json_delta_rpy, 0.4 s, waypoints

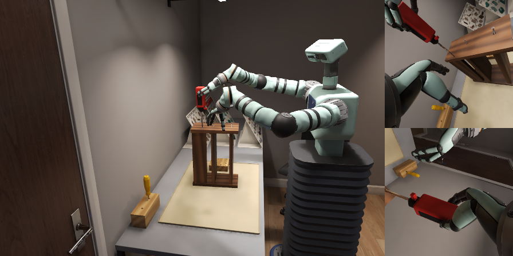R 631 67 545, 82 -19 -55, 25 97 4, 35, tips 6 16 104, 17 62 105, 3 64 104. L 536 194 411, 4 -4 -100, -77 64 -6, 81, tips 12 11 103, 18 -87 105, 4 -90 106. Base. Camera 358 1479 821, 22 -93 -31, -98 -21 -4

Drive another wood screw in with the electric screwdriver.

{"right": {"position": {"x": 3.8, "y": -2.7, "z": -13.7}, "rotation": {"roll": -1.2, "pitch": 0.9, "yaw": -0.5}, "grip": 0.25, "thumb": {"thumb_x": 13.9, "thumb_y": 52.2, "thumb_z": -32.6}, "index": {"index_x": -0.5, "index_y": -37.3, "index_z": -18.0}, "middle": {"middle_x": 0.9, "middle_y": -21.8, "middle_z": -7.4}}, "left": {"position": {"x": 2.0, "y": -0.3, "z": -0.7}, "rotation": {"roll": 0.0, "pitch": 0.1, "yaw": 0.0}, "thumb": {"thumb_x": 0.1, "thumb_y": 0.3, "thumb_z": 0.3}, "index": {"index_x": 0.0, "index_y": -1.9, "index_z": 0.0}, "middle": {"middle_x": 0.0, "middle_y": -0.2, "middle_z": 0.0}}, "base": {"forward": 0.0, "left": -0.2, "turn_left": 0.0}}
